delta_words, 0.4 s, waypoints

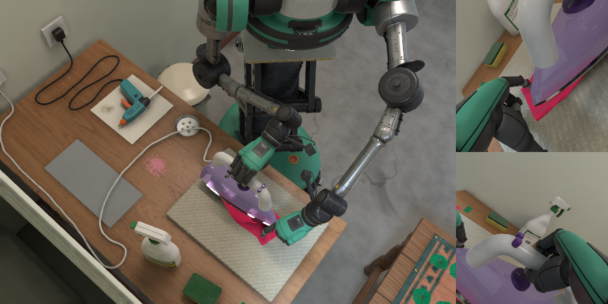R 102 1126 463, -31 91 -29, -61 -42 -67, 0, tips 15 42 122, 21 56 123, 5 50 120, -12 55 119, -28 86 110. L 224 1231 351, 5 100 3, 92 -6 38, 88, tips 16 28 116, 29 -109 121, 5 -40 64, -10 -38 59, -22 -37 54. Camera 1260, 4 90 44, 100 -5 0

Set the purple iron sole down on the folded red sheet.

R right 1 down 2 away 1t504524489i499484493m500495497r500499499l500501500 L away 1 tipaway 0 close 1t500500500i500499500m500500501r500500500l500500500
